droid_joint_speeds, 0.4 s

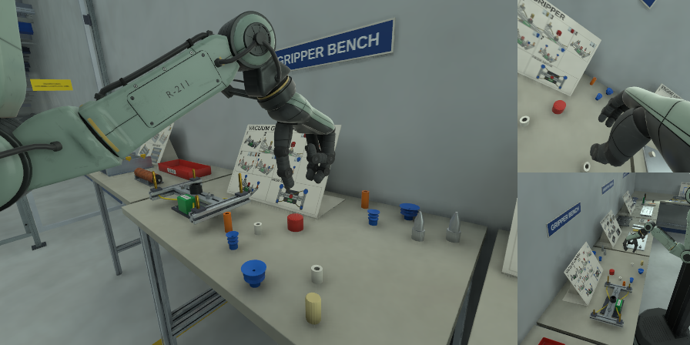R joints 47 -15 133 5 -82 -6, 361 -246 1049, 1 1 -100, 77 -64 0, 46, tips 20 23 149, 30 88 150, 8 89 150, -13 48 80. Torso joints 841. Base. Camera -126 -319 1193, 92 31 -26, 30 -95 -7

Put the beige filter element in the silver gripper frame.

[0.51, -0.28, -0.23, 0.07, 0.50, -0.15, 0.64, 0.000, 0.001, 0.000, 0.000, -0.002, 0.000, 0.000, -0.001, 0.000, 0.001, 0.000, 0.001, 0.000, 0.000, 0.000, 0.000]
